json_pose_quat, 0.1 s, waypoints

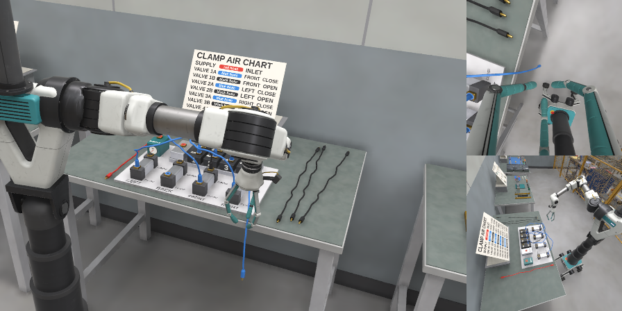R 235 -540 921, 7 5 -100, -95 32 -5, 37, tips 0 -26 199, 22 12 200, -22 13 199. Base. Camera -934 -678 1803, 86 14 -48, 18 -98 5
{"arm": {"position": [0.235, -0.540, 0.921], "rotation": [0.043, -0.583, 0.811, 0.002], "gripper": 0.037, "thumb": [0.000, -0.026, 0.199], "index": [0.022, 0.012, 0.200], "middle": [-0.022, 0.013, 0.199]}, "base": [0.000, 0.000, 0.000]}

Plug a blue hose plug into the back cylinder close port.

{"arm": {"position": [0.227, -0.538, 0.881], "rotation": [0.051, -0.495, 0.867, -0.003], "middle": [-0.021, 0.013, 0.199]}}
